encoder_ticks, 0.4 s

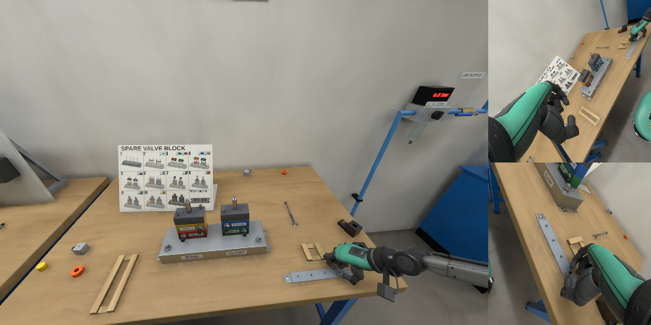R joints 68 88 -107 110 91 -15 -24, 364 -350 10, -1 0 -100, 82 58 -1, 10, tips 17 29 106, 18 65 107, 6 44 74, -10 40 66, -21 39 59. L joints 6 69 54 132 108 -109 9, 271 328 446, 0 0 -100, -86 51 0, 12, tips 17 -28 106, 17 -67 108, 6 -44 74, -10 -40 66, -21 -39 59. Torso joints 321. Base. Camera 116 -11 600, 85 -10 -52, -11 -99 1
2822,3055,827,3294,3086,1874,1772,10,17,29,106,18,65,107,6,44,74,-10,40,66,-21,39,59,2119,2838,2662,3547,3272,808,2156,12,17,-28,106,17,-67,108,6,-44,74,-10,-40,66,-21,-39,59,321,0,0,2048

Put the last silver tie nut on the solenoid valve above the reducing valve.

2818,3050,825,3289,3079,1881,1777,8,18,32,107,18,62,108,6,44,75,-11,40,66,-21,39,60,2119,2838,2661,3546,3272,809,2156,12,17,-28,106,17,-66,108,6,-44,75,-10,-40,65,-21,-39,59,321,0,0,2048
